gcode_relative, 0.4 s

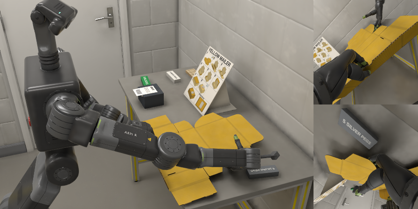R 643 -160 884, 18 98 -3, 0 -3 -100, 96, tips 15 -12 123, 22 106 124, 4 106 125, -13 107 121, -28 104 102. L 330 15 855, 24 -4 -97, -95 17 -24, 1, tips 15 -35 125, 21 -52 126, 4 -50 125, -13 -46 120, -28 -50 109. Base. Camera 20 -1186 1802, 24 82 -51, 95 -30 -3

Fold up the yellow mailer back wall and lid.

T2 G91 G1 X0.0 Y0.0 Z0.0 A0.0 B0.0 C0.0 S21.9
T2 M100 (thumb) 0.3 11.7 0.1
T2 M100 (index) -0.3 -15.1 0.2
T2 M100 (middle) 0.0 -13.3 0.2
T2 M100 (ring) -1.0 -16.5 0.9
T2 M100 (little) 0.1 -15.9 -0.1
